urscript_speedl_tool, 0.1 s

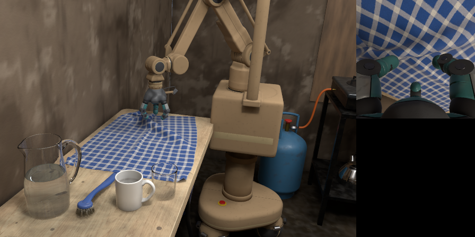R -84 506 1408, 0 100 0, 0 0 -100, 64, tips 0 -42 119, 37 21 119, -37 21 120. Camera 592, 1 35 94, 100 -4 0

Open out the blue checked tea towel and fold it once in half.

speedl(in_tool([-0.108, -0.210, -0.005, 0.00, -0.01, 0.25]), a=5)
rq_move(131)
set_thumb([0.000, 0.000, 0.000])
set_index([0.000, 0.000, 0.000])
set_middle([0.000, 0.000, 0.000])
